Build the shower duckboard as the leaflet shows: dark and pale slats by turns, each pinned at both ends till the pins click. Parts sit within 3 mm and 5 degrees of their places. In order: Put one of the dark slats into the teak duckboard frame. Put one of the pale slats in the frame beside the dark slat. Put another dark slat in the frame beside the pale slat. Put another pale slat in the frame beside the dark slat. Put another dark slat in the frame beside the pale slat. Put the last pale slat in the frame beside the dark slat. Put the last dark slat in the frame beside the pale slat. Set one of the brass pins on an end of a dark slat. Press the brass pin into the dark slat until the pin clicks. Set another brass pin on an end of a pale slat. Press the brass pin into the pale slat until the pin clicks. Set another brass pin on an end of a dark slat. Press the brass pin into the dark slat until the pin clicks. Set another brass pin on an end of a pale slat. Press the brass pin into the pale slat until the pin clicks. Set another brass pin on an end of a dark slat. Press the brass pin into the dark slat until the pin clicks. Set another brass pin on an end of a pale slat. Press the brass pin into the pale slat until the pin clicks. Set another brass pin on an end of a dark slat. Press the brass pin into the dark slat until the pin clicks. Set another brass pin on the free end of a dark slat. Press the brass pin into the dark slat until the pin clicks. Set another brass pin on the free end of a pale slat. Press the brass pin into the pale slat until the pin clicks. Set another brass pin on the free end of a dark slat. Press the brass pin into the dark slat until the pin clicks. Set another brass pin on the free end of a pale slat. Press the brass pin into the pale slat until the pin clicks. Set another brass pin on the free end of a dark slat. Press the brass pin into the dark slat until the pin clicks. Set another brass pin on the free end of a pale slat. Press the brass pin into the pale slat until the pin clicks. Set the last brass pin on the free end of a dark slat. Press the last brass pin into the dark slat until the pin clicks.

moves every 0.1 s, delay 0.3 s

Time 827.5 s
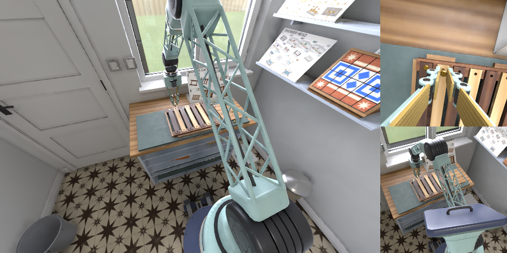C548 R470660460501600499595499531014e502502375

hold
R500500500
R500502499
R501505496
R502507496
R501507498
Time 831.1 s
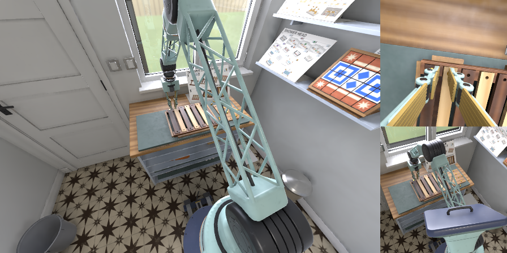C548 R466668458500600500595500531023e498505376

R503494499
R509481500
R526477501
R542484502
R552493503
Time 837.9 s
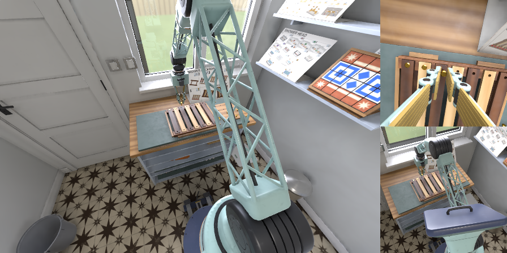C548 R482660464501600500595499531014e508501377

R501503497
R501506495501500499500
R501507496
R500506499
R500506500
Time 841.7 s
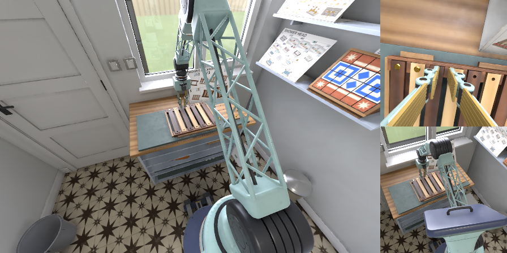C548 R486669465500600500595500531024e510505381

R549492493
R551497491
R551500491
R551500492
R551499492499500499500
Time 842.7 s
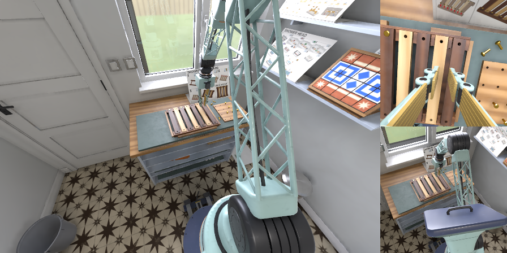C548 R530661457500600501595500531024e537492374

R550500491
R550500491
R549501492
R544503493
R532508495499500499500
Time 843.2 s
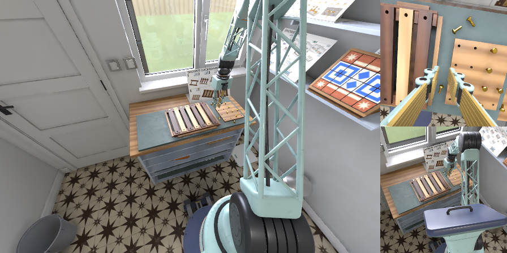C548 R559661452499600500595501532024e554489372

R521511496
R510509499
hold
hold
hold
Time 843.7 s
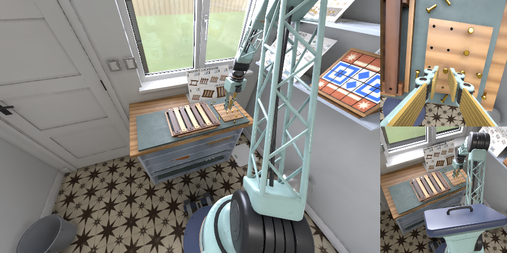C548 R579664448499600500595501532024e567491372

R500507499
R500514499
R500516500
R499512500
R500508500
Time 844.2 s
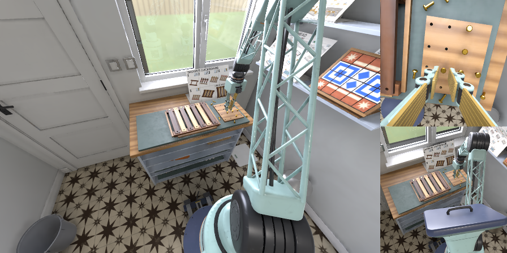C548 R580665448500600500595500532024e567492373

R500506500
R500503500
hold
hold
R500500500500500500475
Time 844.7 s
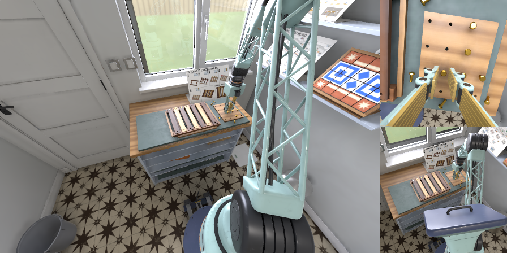C548 R580672448500600499595500532024e567495376

hold
hold
hold
hold
hold
hold
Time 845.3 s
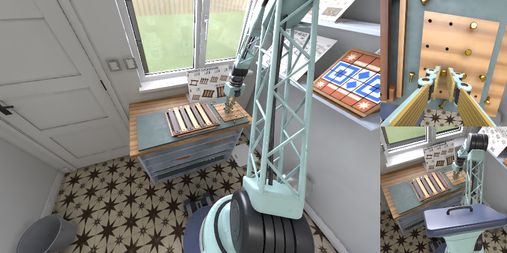C548 R580672448500600500595500532015e567495376

hold
R500493500
R499485501
R494474501
R486469503
R471476506
R456487510
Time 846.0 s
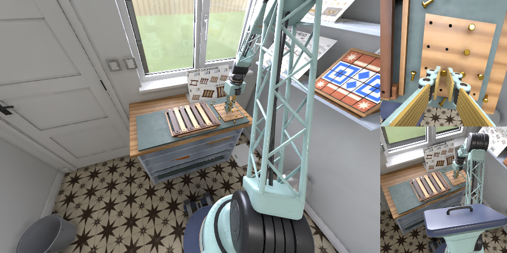C548 R579667448500600500595500532014e567493374

R449497512
R447499512
R448501512
R448501511
R448500512
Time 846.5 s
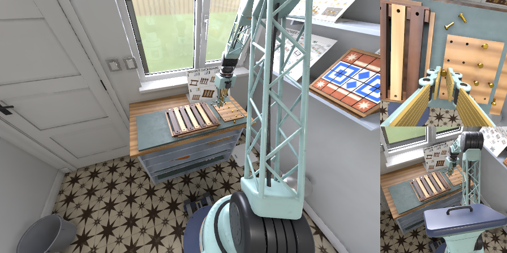C548 R559658453501600499595499531014e555489371

R448500512
R448500512
R448501511
R448500512
R448500512
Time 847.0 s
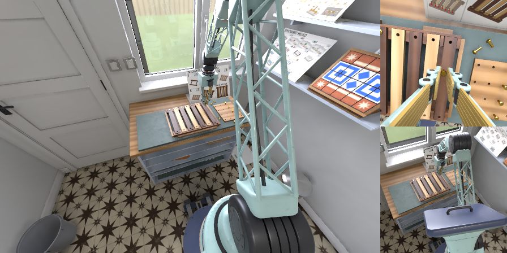C548 R533658459502600499595499531014e538492375

R451500511
R456502510
R465505508
R475507505
R488506503
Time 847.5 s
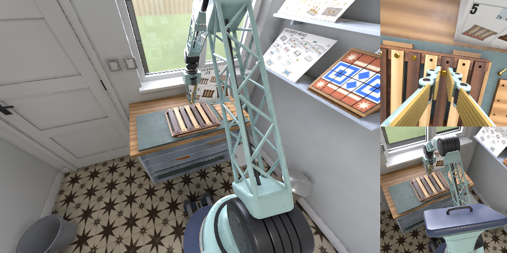C548 R505658465502600499595499531014e522498378

hold
hold
hold
R501503497500500501500
R502507495
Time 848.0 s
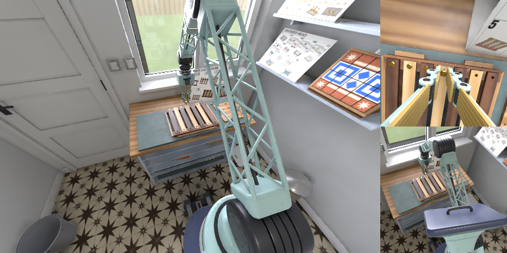C548 R493661468500600499595500532014e515502379

R502508496501500501500
R501507499
R501505500
R500506500
R500507500
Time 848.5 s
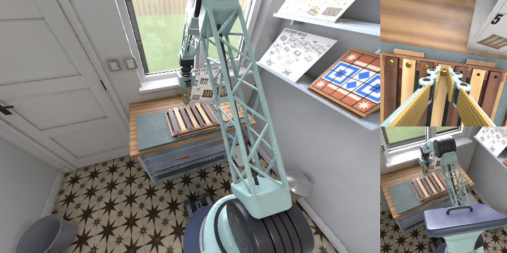C548 R494663466499600500595501532014e516502379

R500507500
hold
hold
hold
hold
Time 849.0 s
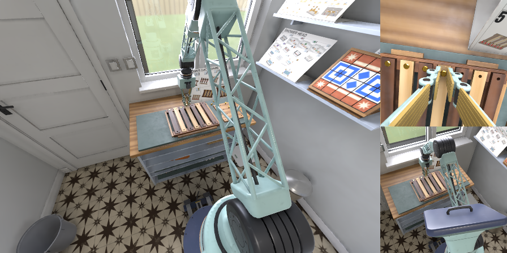C548 R494666467499600500595501532014e516503381

R500501500500500500510
hold
hold
hold
hold
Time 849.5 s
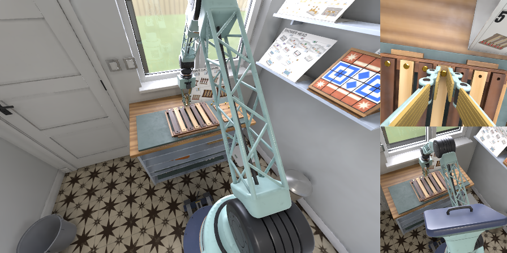C548 R494667467499600501595501532014e516503381

hold
R499496500
R497490499
R493489498
R488494497
R489501497
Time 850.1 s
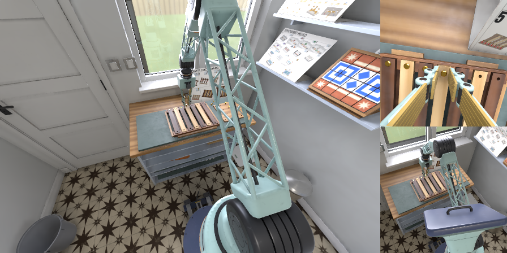C548 R494666466499600501595501532024e516503380

R494506498
R499508499
R500509500
R501510500
R501511500
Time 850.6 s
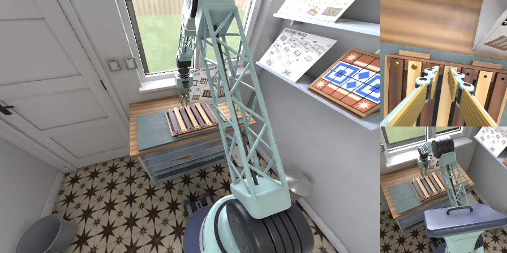C548 R489665465499600501595501532024e513502379

R500512500
R500515499
R500514499
hold
hold
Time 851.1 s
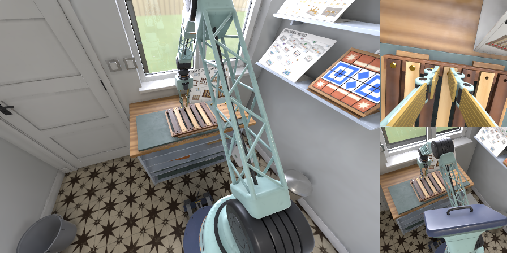C548 R489668466499600501595500532024e513504380

R502494500
R508482501
R525478503
R540483507
R549493509
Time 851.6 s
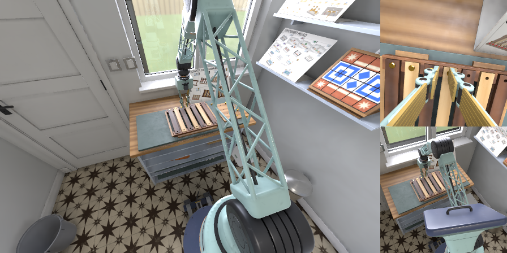C548 R490667465500600501595500532024e513504380

R551498508
R551500508
R551500509
R551500509
R550501509499501498500
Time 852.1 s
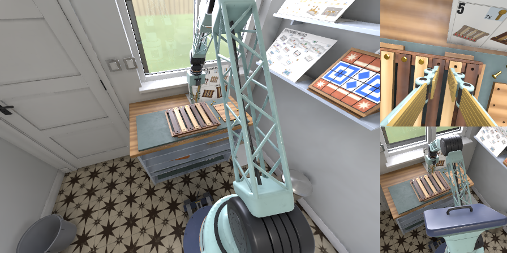C548 R514661469498600501595502532024e527499380

R550500509
R550500509
R551500508
R551500509
R551500509501500498500
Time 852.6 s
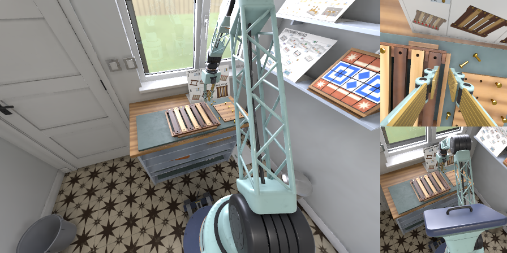C548 R542661474498600499595502531024e543502383

R550500508
R547501508
R543504507
R532508506
R520511504
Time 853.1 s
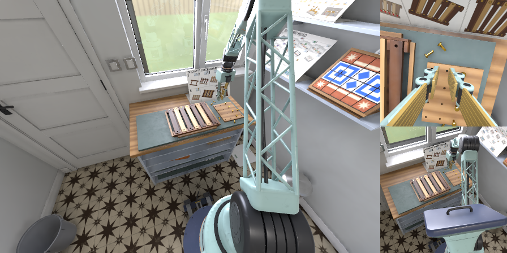C548 R567661478499600500595501531024e559505385

R509508502
hold
hold
R500500500
hold
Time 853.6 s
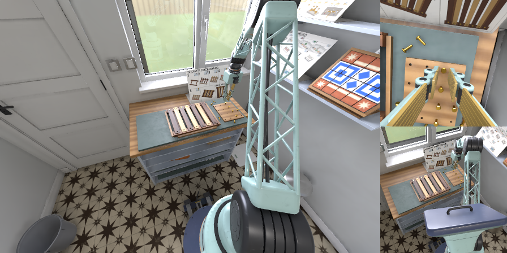C548 R583665481499600500595501531024e568510387

hold
R499507500
R500514500
R500516500
R500512500
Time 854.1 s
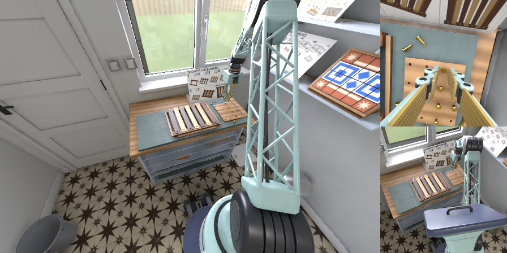C548 R583665481500600500595500531024e568509387

R500508500
R500507500
hold
hold
hold
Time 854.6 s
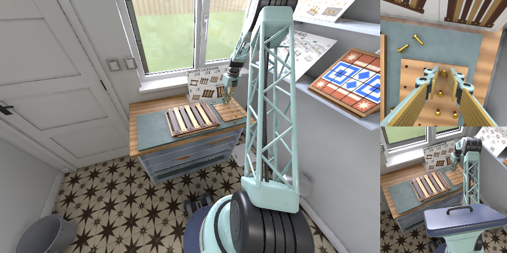C548 R583671481500600500595500531024e568513389

R500500500500500500475
hold
hold
hold
hold
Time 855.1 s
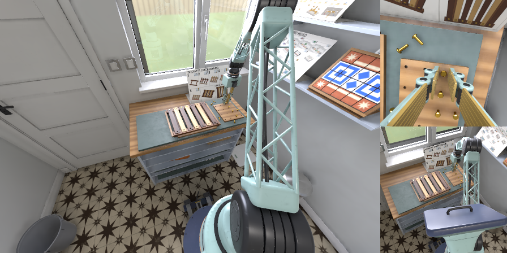C548 R582672481500600500595500531023e568513390

hold
R500493500
R499485500
R494474499
R485469498
R469475496
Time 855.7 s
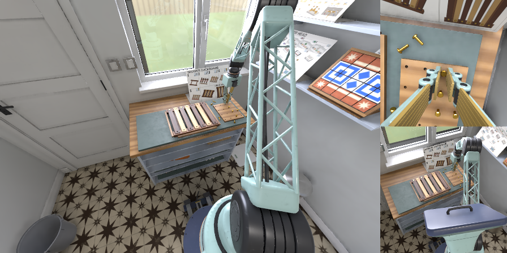C548 R582670481500600500595500531014e568513389

R455487495
R448496495
R447498494
R447501494
R447500494
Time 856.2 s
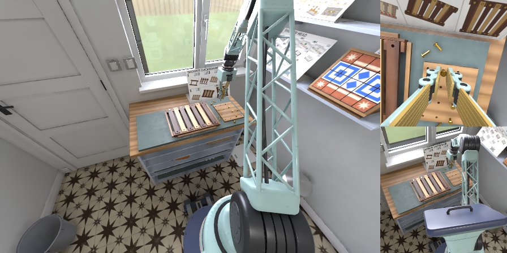C548 R567659479501600501595499531014e560504384

R447499493
R447500493
R447501494
R447500494
R449500494
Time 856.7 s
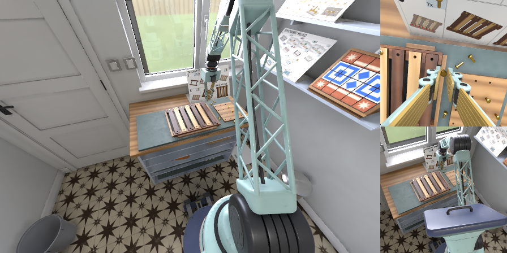C548 R537658475501600500595499531014e542501382

R454501495
R464505496
R475507497
R488505499
hold
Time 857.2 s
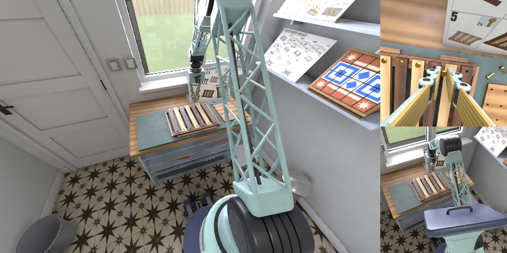C548 R512659473501600500595499531014e526501381

R500500500
hold
hold
hold
R501503497
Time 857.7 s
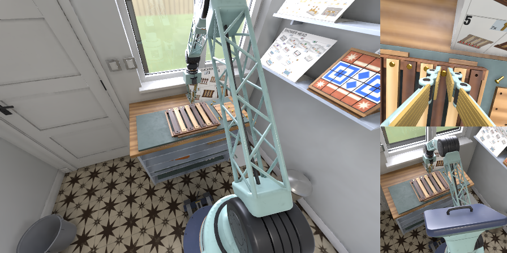C548 R505661472500600500595500531014e522502381

R502506495
R501507497
R500506499
R500507500
R500507500
R500507500
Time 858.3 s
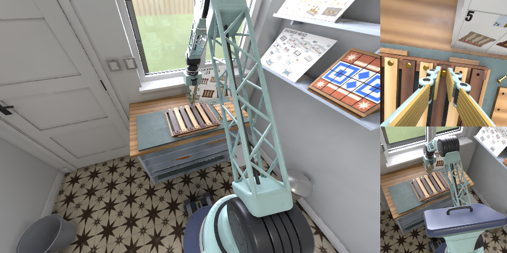C548 R506663471500600500595500531014e523503381

R500506499
R500504500
hold
hold
R500501500500500500510
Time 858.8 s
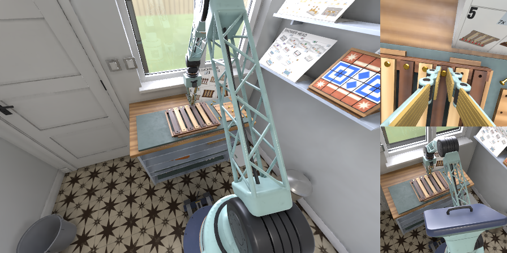C548 R506666471500600500595500531014e522505383

hold
hold
hold
R501496500
R503490501
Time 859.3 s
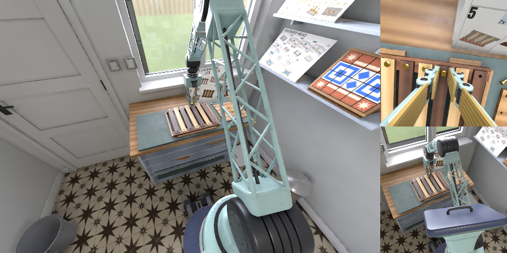C548 R506667471500600500595500531022e522505383

R507489502
R512494504
R511501504
R506506502
R501508501
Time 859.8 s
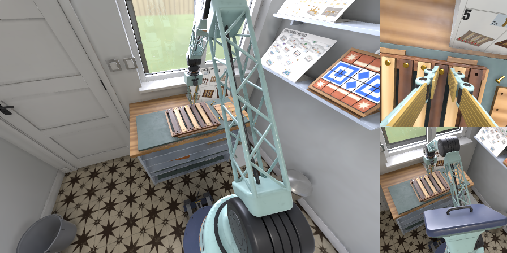C548 R508663471500600500595500531024e523503382

R500509500
R500510500
R500511500
R500512500
R500515500
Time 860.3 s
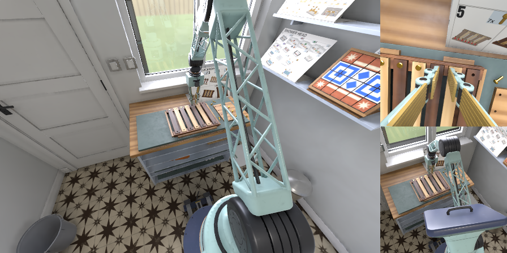C548 R510666472500600500595500531024e525505384

R500513500
hold
R501508501
hold
hold
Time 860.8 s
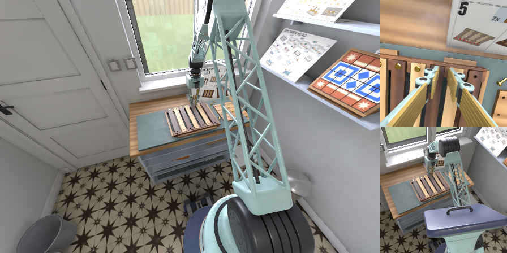C548 R510669472499600500595501531024e525507385

R503495500
R508484500
R522478498
R536481498
R545491497
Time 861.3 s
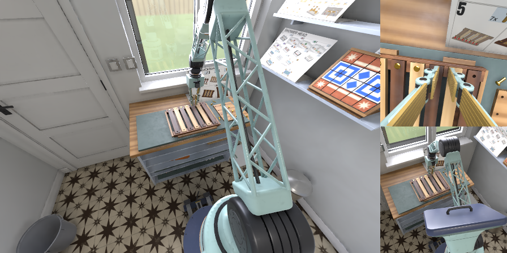C548 R511667472499600500595501531024e526506384

R548497497
R549500497
R549500497
R548499496
R548500496
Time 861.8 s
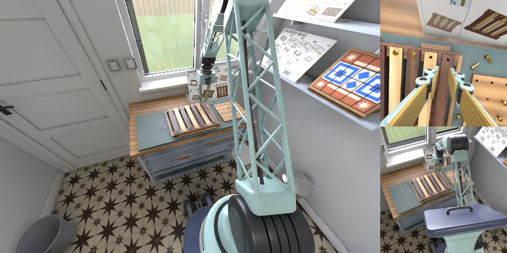C548 R532661470499600500595501531024e537499381

R549500497
R549500497
R549500496
R548500496
R545501497
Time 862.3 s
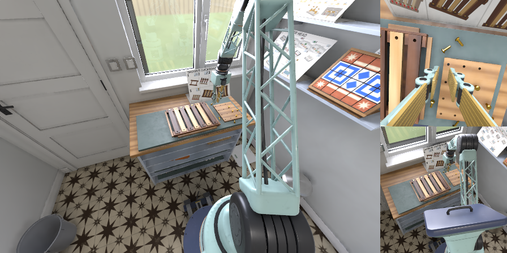C548 R560661469499600500595501531024e553498380

R540503497
R530508498
R519511499
R508509500
hold
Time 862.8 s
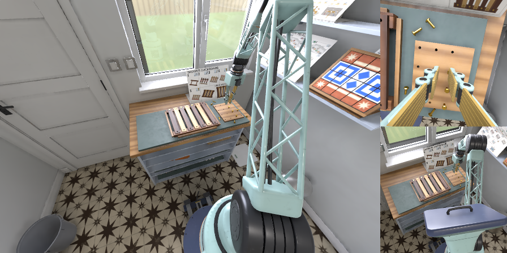C548 R584662467499600500595501531024e568499379

hold
hold
R500507500
R500514500
R500516501
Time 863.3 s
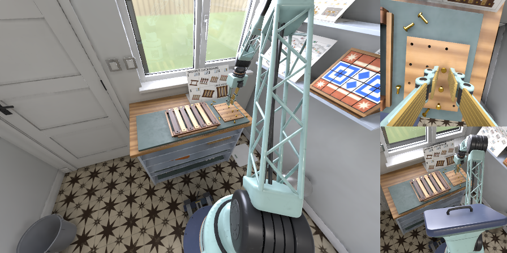C548 R587665466500600500595500531024e571501380

R500512500
R500508500
R500506500
R500503500
hold
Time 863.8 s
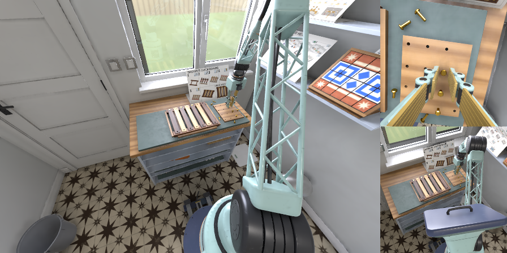C548 R587671466500600500595500531024e571504383

hold
R500500500500500500475
hold
hold
hold
hold
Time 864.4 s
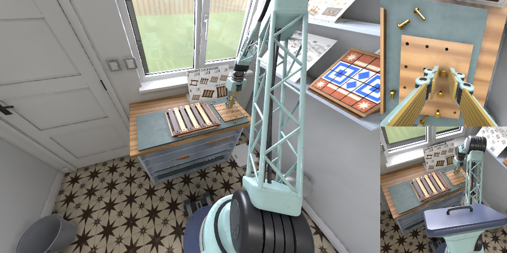C548 R587672466500600500595500531024e571505383

hold
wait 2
R500494500
R499486500
R496476500
R489471501
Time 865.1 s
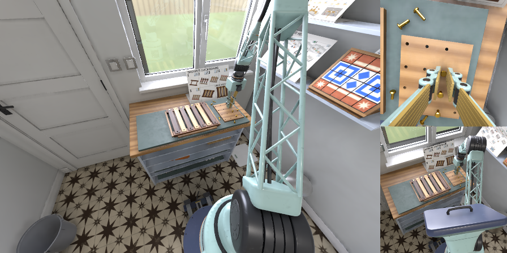C548 R587672466500600500595500531014e571505383

R474475503
R461484505
R453494507
R450498507
R450501507
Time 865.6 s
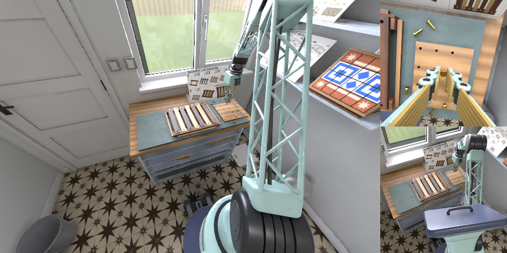C548 R579659467500600501595500531014e567498379

R451500506
R451499506
R450500506
R450501507
R451500507
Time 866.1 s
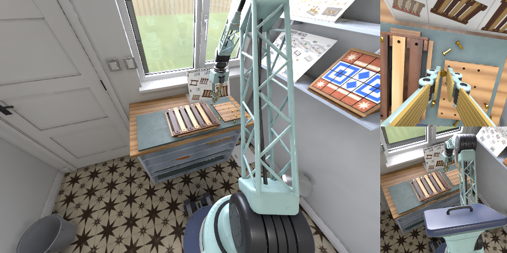C548 R552658471501600500595499531014e551498380

R454501506
R458502505
R467505504
R477507503
R489505502
